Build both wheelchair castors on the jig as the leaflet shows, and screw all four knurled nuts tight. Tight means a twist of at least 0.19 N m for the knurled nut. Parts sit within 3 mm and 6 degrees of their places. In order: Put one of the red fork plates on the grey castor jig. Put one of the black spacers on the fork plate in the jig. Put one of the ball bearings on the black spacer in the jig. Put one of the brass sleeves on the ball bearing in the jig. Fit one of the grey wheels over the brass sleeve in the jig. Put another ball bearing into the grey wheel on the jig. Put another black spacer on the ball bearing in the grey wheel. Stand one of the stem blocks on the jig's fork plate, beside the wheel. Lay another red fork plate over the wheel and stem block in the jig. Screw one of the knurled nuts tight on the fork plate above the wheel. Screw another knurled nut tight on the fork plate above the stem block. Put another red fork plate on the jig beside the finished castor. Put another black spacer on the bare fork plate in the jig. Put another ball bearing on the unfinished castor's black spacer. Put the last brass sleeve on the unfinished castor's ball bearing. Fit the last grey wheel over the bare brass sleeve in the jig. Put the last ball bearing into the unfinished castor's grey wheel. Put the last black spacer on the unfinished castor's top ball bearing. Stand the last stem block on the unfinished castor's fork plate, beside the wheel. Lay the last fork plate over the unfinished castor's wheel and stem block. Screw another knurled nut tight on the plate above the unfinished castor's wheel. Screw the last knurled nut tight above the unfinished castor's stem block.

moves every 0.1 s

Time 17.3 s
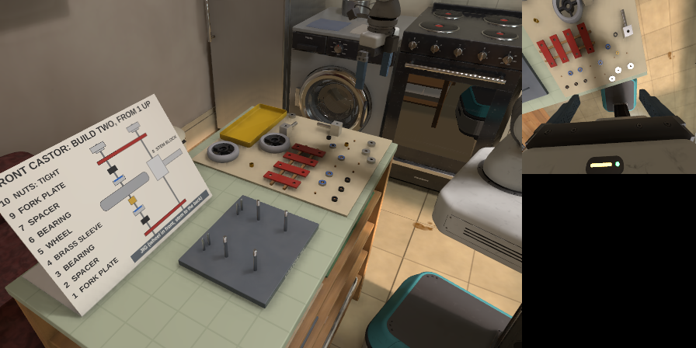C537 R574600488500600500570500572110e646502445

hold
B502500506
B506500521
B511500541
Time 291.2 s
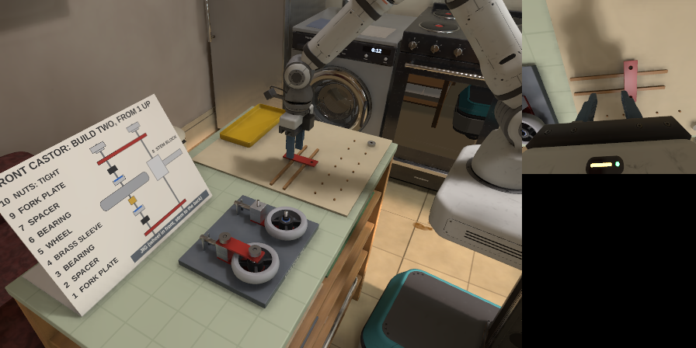C537 R525647475500600500551500586044e590524458

R513510529
R510509520
R506505511
R503502504
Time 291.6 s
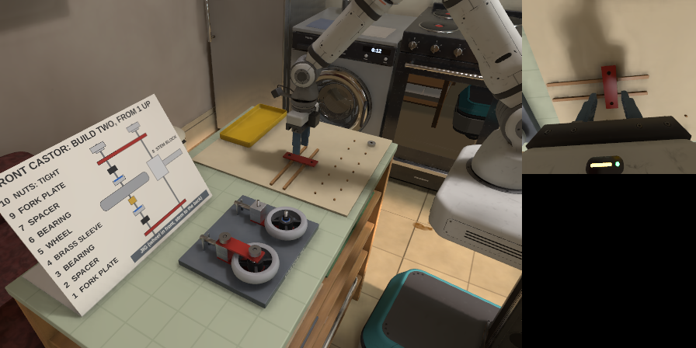C537 R530650484500600500551500586044e591525463

hold
R500500500
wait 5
R500504500
R501512500
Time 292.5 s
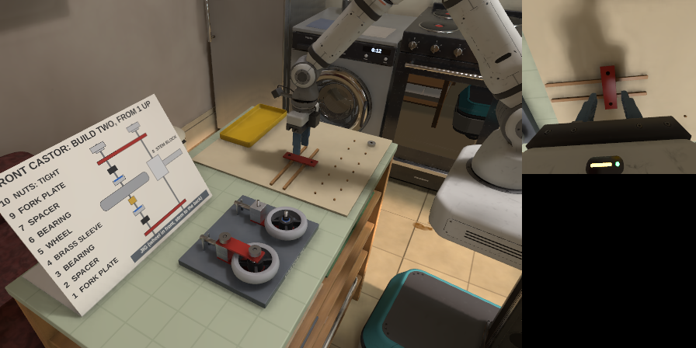C537 R530651484500600500551500586044e590525463

R501518500
R500520501
R500517501
R500514500
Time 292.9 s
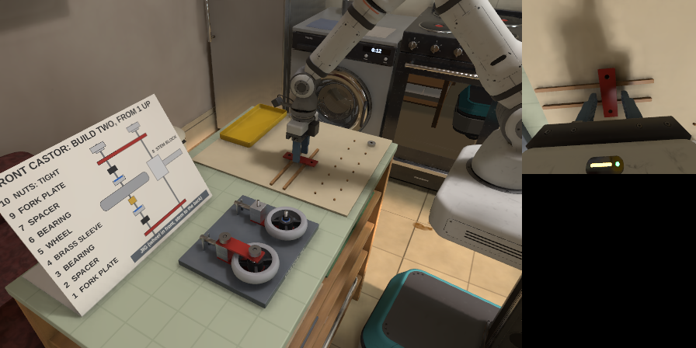C537 R530659485500600500551500586044e586529465

R500509500500501500474
hold
hold
hold
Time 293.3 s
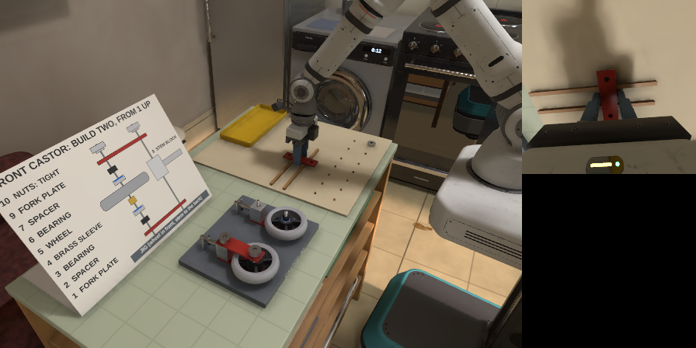C537 R530661485500600500552500586030e585530465

hold
hold
hold
hold
R501487499
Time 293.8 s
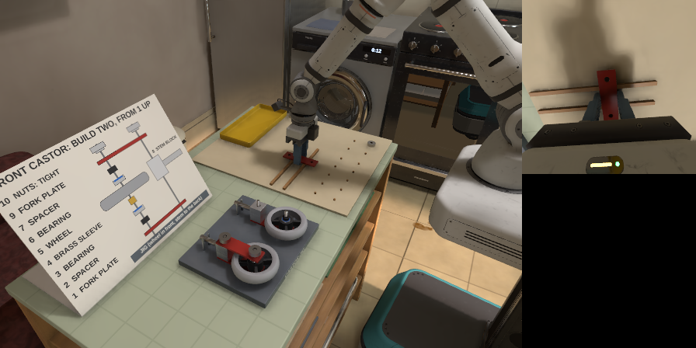C537 R530661485500600500552500586029e585530465

R501474498
R499460491
R496456482
R490461469
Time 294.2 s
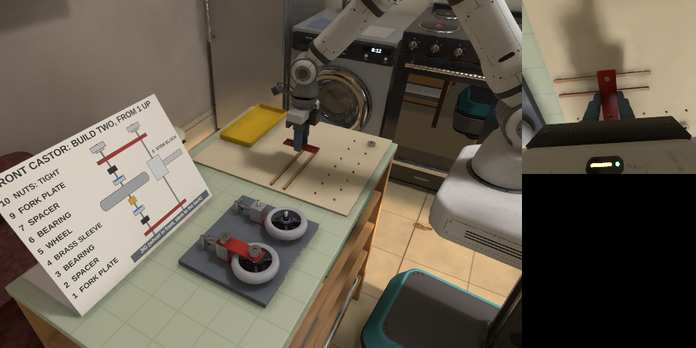C537 R529645480500600500552500586029e592523461

R486472457
R483485450
R481494447
R481499447
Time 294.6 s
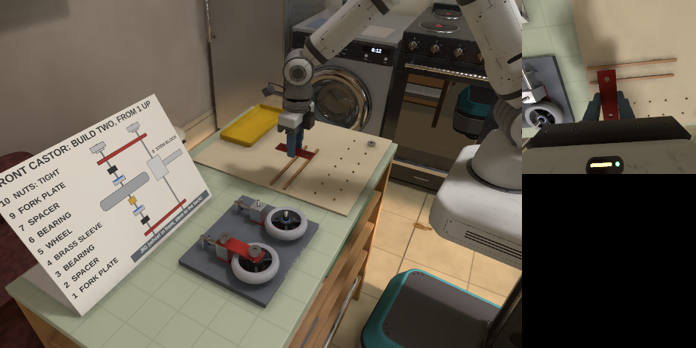C537 R522639459500600501552499586029e593520451

R480501446
R480501446
R480500446
R479500445
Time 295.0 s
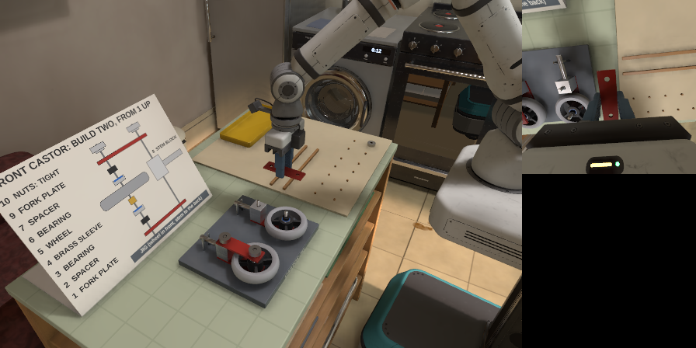C537 R514640437500600501552499586029e588524441

R479502445
R482505450
R488507458500499500500
R493508470
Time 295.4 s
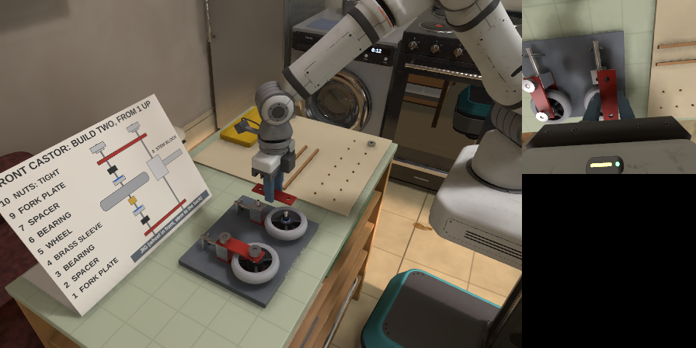C537 R508642418501600501551499586029e583529431

R496507480
R498505491
hold
hold
hold
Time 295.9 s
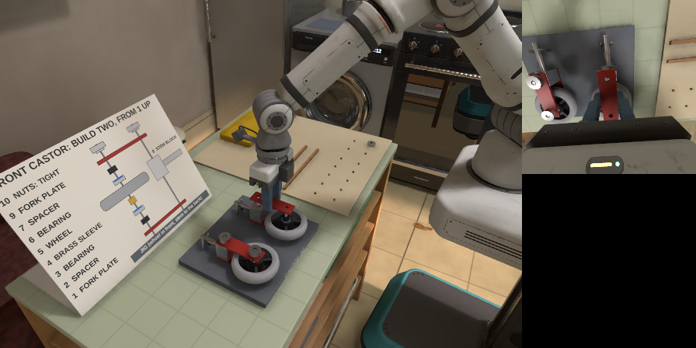C537 R507644414500600501551499586029e581531428

R500500500
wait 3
R500501501
R501502502
R501504502
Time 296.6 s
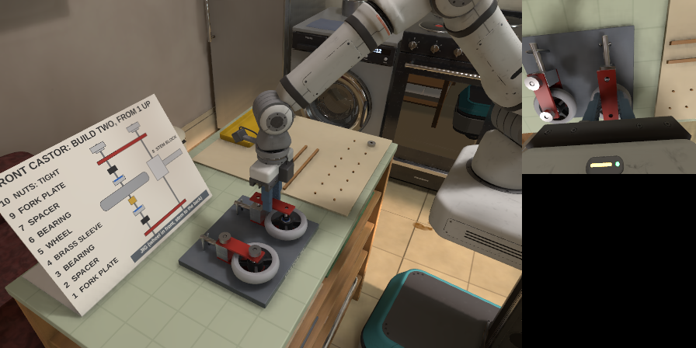C537 R507644415500600501551499586029e581531429

R501505501
R500505500
R500505500
R500505500
